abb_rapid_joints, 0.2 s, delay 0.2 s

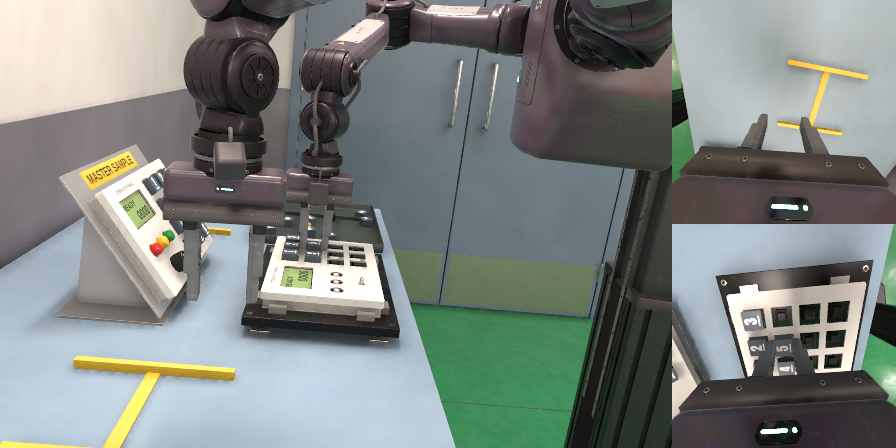R joints 92 16 -111 97 -69 -1 70, 432 -33 76, 1 -1 -100, -98 -18 0, 25. L joints 115 69 -125 103 -76 6 -133, 444 383 151, 0 0 -100, 97 26 0, 46. Torso joints 778. Base. Camera 263 893 378, 14 -95 -27, -98 -17 9
T_ROB_R: MoveAbsJ [92.2,16.5,-111.4,97.1,-69.3,-1.0,70.0], vmax, fine, tool0;
T_ROB_R: g_MoveTo 24.8;
T_ROB_L: MoveAbsJ [114.9,68.9,-125.4,102.9,-76.2,5.7,-132.8], vmax, fine, tool0;
T_ROB_L: g_MoveTo 46.3;
Set_torso [778.5];
Set_base [0.0,0.0,0.0];

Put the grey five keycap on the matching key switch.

T_ROB_R: MoveAbsJ [90.7,16.1,-112.3,95.8,-68.0,-1.9,69.2], vmax, fine, tool0;
T_ROB_R: g_MoveTo 0.0;
T_ROB_L: MoveAbsJ [114.7,68.6,-125.4,102.4,-76.2,5.9,-133.0], vmax, fine, tool0;
Set_base [-0.1,0.0,0.0];
